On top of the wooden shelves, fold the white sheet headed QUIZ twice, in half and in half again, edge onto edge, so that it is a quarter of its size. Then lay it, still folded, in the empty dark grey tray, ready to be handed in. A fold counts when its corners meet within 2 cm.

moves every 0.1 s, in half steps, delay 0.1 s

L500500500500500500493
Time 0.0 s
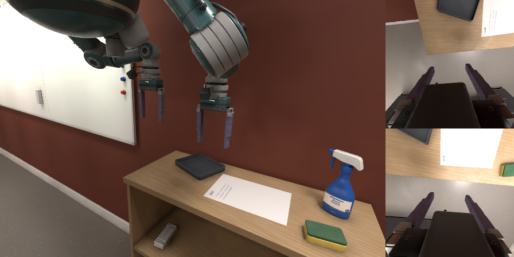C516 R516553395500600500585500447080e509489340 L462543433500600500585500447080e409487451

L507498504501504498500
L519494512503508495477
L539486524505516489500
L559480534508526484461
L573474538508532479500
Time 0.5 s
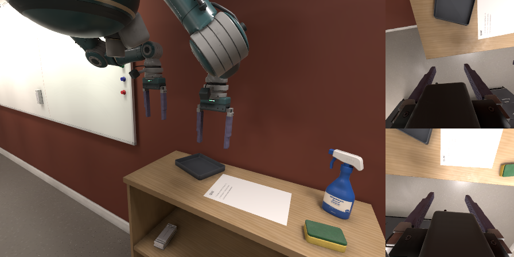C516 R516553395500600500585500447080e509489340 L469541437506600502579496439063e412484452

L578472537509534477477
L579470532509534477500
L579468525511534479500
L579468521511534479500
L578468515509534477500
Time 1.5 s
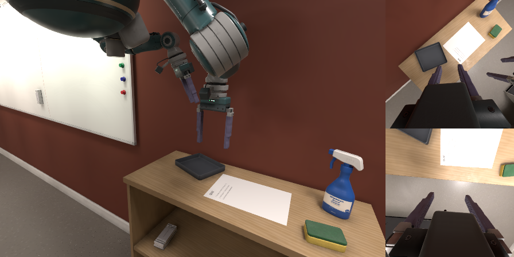C516 R516553395500600500585500447080e509489340 L506526446544590503529489405040e425474452

L572462486509534477500
L569462479510534476500
L565460475511534479500
L563460471511534479500
L562460468509534477500
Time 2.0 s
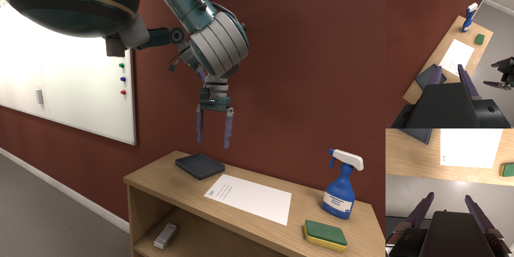C516 R516553395500600500585500447080e509489340 L523516440559581495498495400040e432469448

L553466472507528481500
L539474479507520485500
L523484486504512490500
L510494495
hold
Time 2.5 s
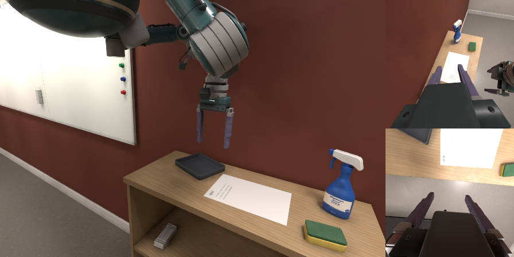C516 R516553395500600500585500447080e509489340 L531511436566574488483500402040e436467445

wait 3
R498502503502500501500
R491506506505502503500
R482510514508502505500
R475514522515504507500
R465516530520506510500e487504490
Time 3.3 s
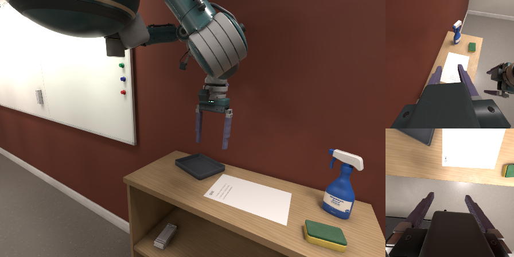C516 R514554396498600503584503446080e508489340 L531511436566574488483500402040e436467445

R459518536525508513500e485504486
R450518542528510515500e480506483
R442516549533514518500e474508481
R437510553538518519500e469508478
R439504554541522521500e466506474
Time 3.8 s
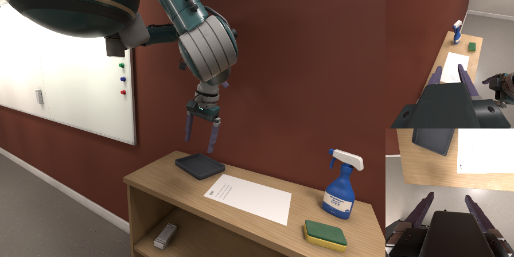C516 R502558407487595527577527443080e502491336 L531511436566574488483500402040e436467445

R440496555543524522500e463506472
R446488553544528525500e460504473
R452478550546534524500e457502471
R461470544548540525500e455498467
R473462535546542524500e453494466
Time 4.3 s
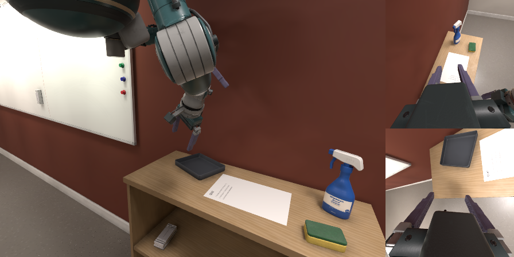C516 R490557419482578559558557442080e494492331 L531511436566574488483500402040e436467445

R489456526546546524500e452492468
R503450514546550521500e452488468
R517446499545554518500
R528444485543556515500
R539446468539558513500
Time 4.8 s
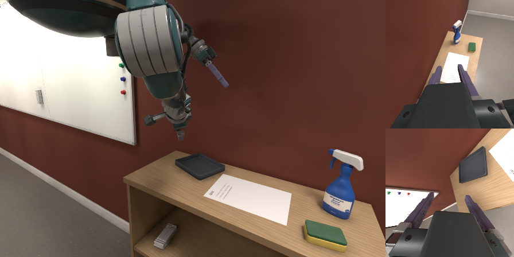C516 R488546424500548588523586454080e483490323 L531511436566574488483500402040e436467445

R544448452536558510500
R547450440534558507500
R549452429531556503500
R545454420528554501500
R542456413524552499500
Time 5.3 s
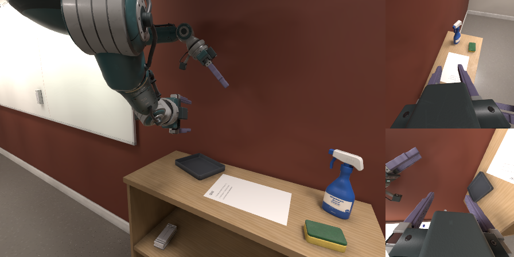C516 R498534412540523589499597476080e472484316 L531511436566574488483500402040e436467445

R536458412522548495500
R529462415519544493500e470480488
R524464419516540493500e476480490
R518468426511534493500e477482491
R513472437509528494500e480484495
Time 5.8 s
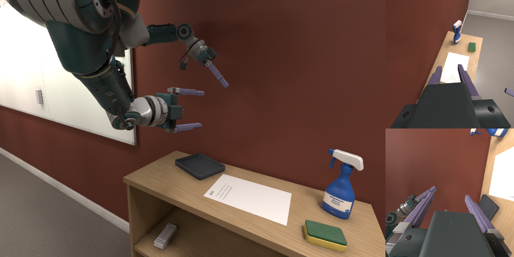C516 R507523389574506567496600495080e462477312 L531511436566574488483500402040e436467445

R508478449507522493500
R505482461506516494500
R503490476504510498500
R502494489
hold
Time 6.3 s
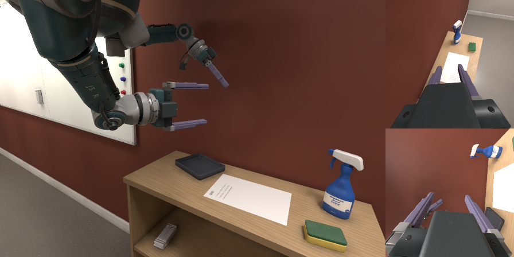C516 R508519379583500556500600500080e460475311 L531511436566574488483500402040e436467445

R500500500500502500500
hold
hold
hold
R500504500 L500504500
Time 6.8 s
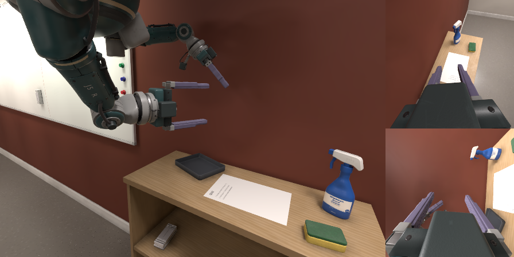C516 R508519378584500555500600500080e459475311 L531511436566574488483500402040e436467445

R500510500e503512499 L500512500e501506503
R500520500e504522498 L500520500e500514504
R500526500e504530498 L500526500e501526503
R500532500e501534498 L500532500e500534500
R500540500e500540500 L500540500e500540500
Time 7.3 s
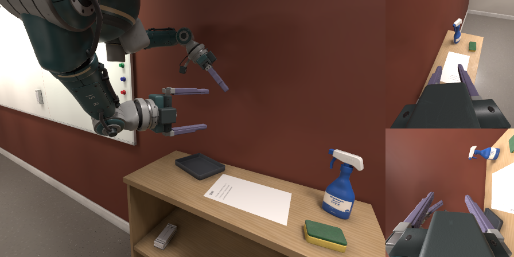C516 R508524378584500555500600500080e460480311 L531516436566574488483500402040e436471445

R500548500e499548502 L500548500e500546500
R500554500e501552503 L500554500e501550498
R500558500e500554504 L500558500e499552497
R500554500e500552504 L500554500e499550497
R500548500e499548502 L500548500e500546500
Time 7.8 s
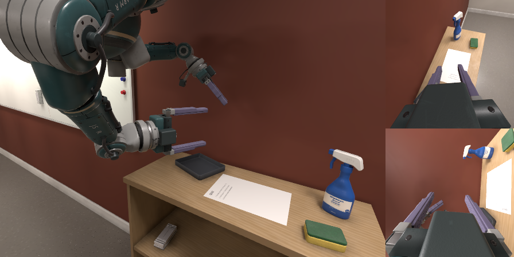C516 R508537378584500555500600500080e460493312 L531529436566574488483500402040e436483445

R500544500e500544500 L500542500e500544500
R500546500e500544500 L500544500e500544500
R500544500e500544500 L500544500e500544500
R500544500e500544500 L500544500e500544500
R500542500e500544500 L500542500e500544500
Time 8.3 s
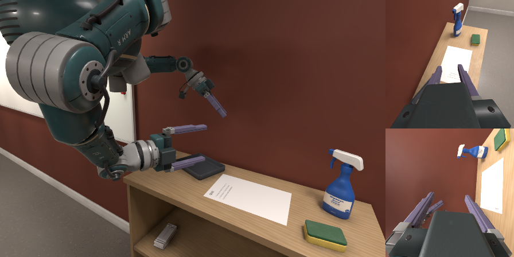C516 R508547378584500555500600500080e460501312 L531539436566574488483500402040e436492445

R500542500e501544498 L500542500e500544500
R500544500e500544500 L500546500e500544500
R500546500e500544500 L500546500e500544500
R500544500e500544500 L500544500e500544500
R500544500e500544500 L500542500e500544500
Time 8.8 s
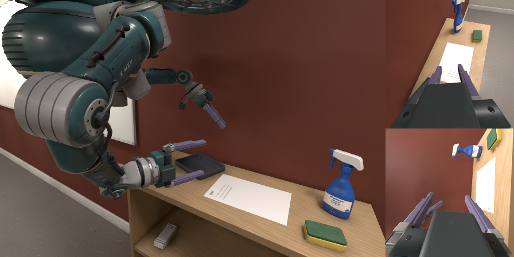C516 R508557378584500555500600500080e460512312 L531550436566574488483500402040e436503445

R500544500e500544500 L500544500e500544500
R500544500e500544500 L500544500e500544500
R500544500e500544500 L500544500e500544500
R500544500e500544500 L500544500e500544500
R500544500e500544500 L500544500e500544500
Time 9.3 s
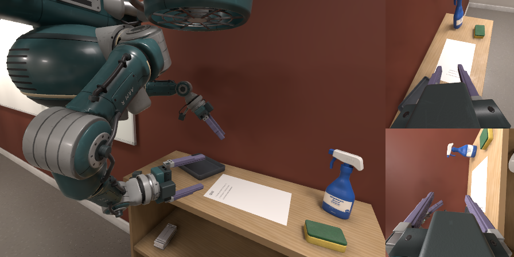C516 R508569378584500555500600500080e460525312 L531561436566574488483500402040e436515445

R500542500e500544500 L500544500e500544500
R500542500e500544500 L500542500e500544500
R500544500e500544500 L500542500e500544500
R500544500e500544500 L500544500e500544500
R500544500e500544500 L500546500e500544500
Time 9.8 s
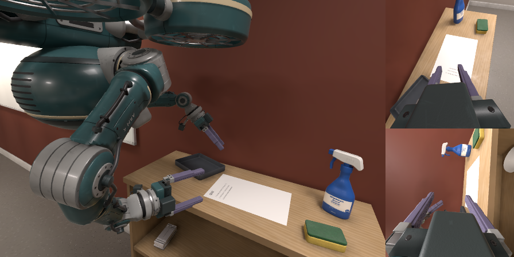C516 R508580378584500555500600500080e460536312 L531572436566574488483500402040e436526445

R500544500e500544500 L500544500e500544500
R500546500e500546500 L500544500e500544500
R500546500e500546500 L500546500e500544500
R500544500e498544499 L500544500e500544500
R500544500e500544500 L500544500e500544500
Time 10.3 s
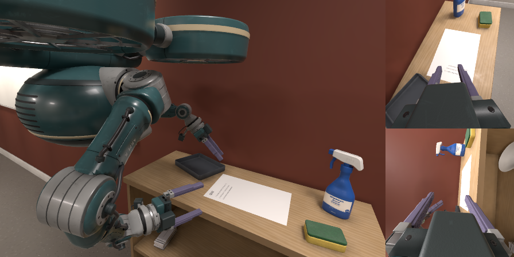C516 R508590378584500555500600500080e460545312 L531582436566574488483500402040e436535445

R500544500e500544500 L500544500e500544500
R500542500e500544500 L500544500e500544500
R500542500e500544500 L500542500e500544500
R500544500e500544500 L500544500e500544500
R500546500e500544500 L500544500e500544500
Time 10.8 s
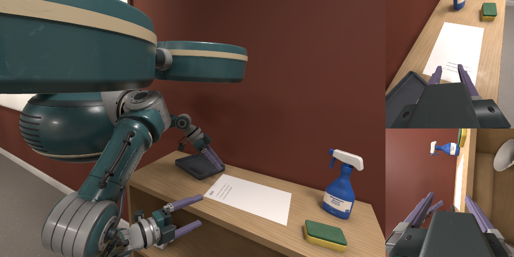C516 R508600378584500555500600500080e460555312 L531592436566574488483500402040e436546445

R500544500e500544500 L500544500e500544500
R500542500e500544500 L500542500e500544500
R500538500e499540497 L500538500e501542503
R500534500e499538494 L500532500e500540504
R500526500e500528496 L500526500e501530503
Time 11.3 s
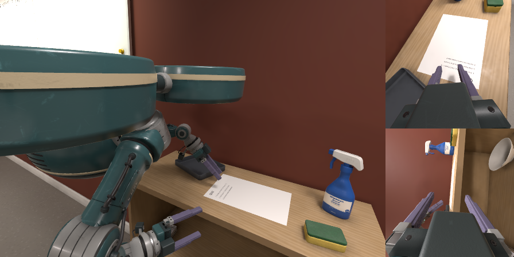C516 R508611378584500555500600500080e460567311 L531603436566574488483500402040e436558445

R500518500e501518498 L500518500e500520500
Re500510500 L500510500e500510500
R500504500
hold
hold
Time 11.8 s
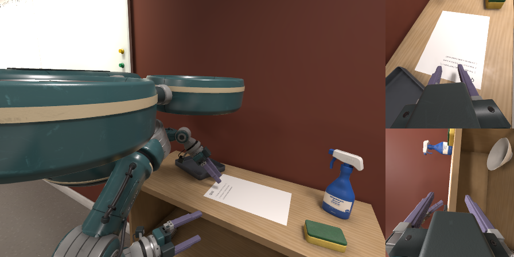C516 R508613378584500555500600500080e460570311 L531605436566574488483500402040e436561445

R500502500500500500489 L499506502
R502504501501498498461 L499512502
R503506502 L499520502
R507506504500498500460 L499524502502500501500
R505504503500500500461 L499522502
R503504502 L499518502
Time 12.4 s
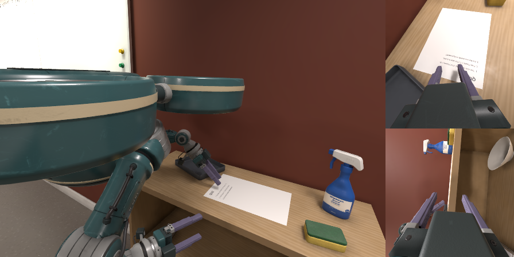C516 R509614379583500556500600500060e461571311 L531609436566574488483500402040e436562444

hold
hold
hold
hold
L500502500
L500508500
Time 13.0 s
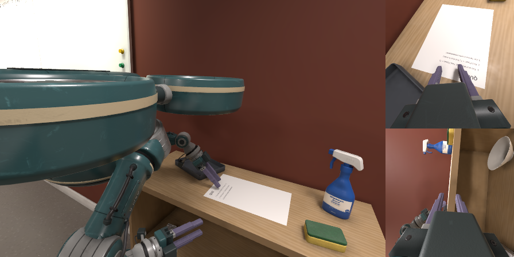C516 R509615379583499556500600500030e461571311 L531611436566575489483500402040e436563444

L500512500
L500514500
L500512500
L500514500
L500500500
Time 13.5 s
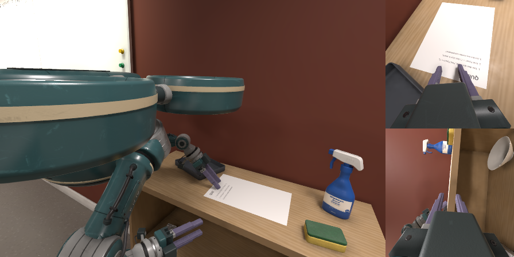C516 R509615379583499556500600500030e461571311 L531613436566574489483500402040e436564443

hold
hold
hold
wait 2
R502500501 L500502500
R503500502 L498504499
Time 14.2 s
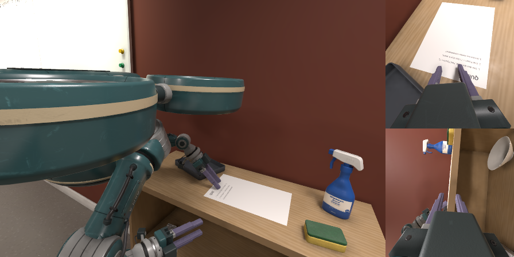C516 R509615379583499556500600500030e461571311 L531613436566575489483500402040e436564443

R507500504 L493508493499502502500
R510500506 L484510483500502504500
R509500508 L472512466501502510500
R508500505 L458512450503502514500
R508500505 L449512442502502515500
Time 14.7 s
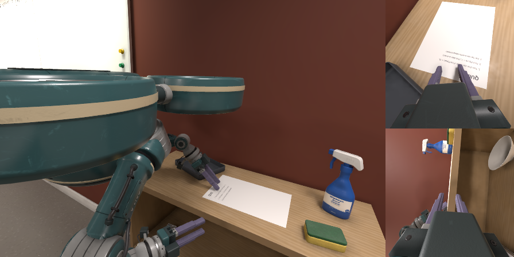C516 R511615380583499556501600500030e461572312 L529613434564576488482500402040e435565444

R508500505 L445512440501502517500
R510500506 L446512443503502518500
R508500505 L443512444503502518500
R507500507 L437512449503502521500
R507500507 L432512458503504521500
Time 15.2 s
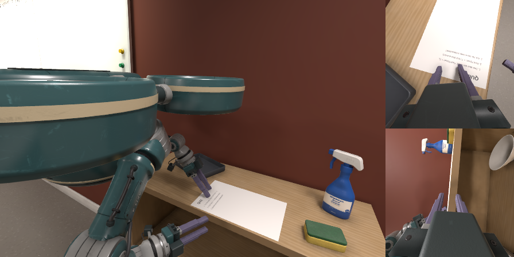C516 R514614382583499556500600501030e462573312 L516613419555583489481500402040e432567446

R509500508 L427512478503504521500
R510500506 L423512499503502521500e480496525
R507500507 L422512520503500521500
R507500507 L424512531503500521500
R509500508 L426512536503500518500
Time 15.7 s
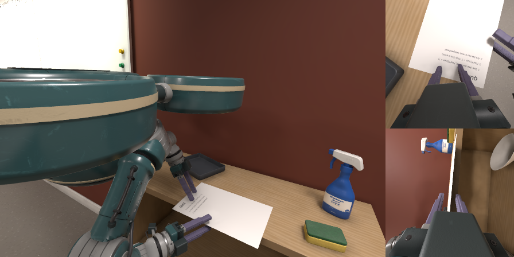C516 R516614384583499556500600500030e463574313 L502613417543590491479500402040e428567450

R509500508 L428510540503500518500
R509500508 L430510541504500517500
R507500507 L431510542504500517500
R510500506 L431510539502500515500
R508500505 L434510539502500515500
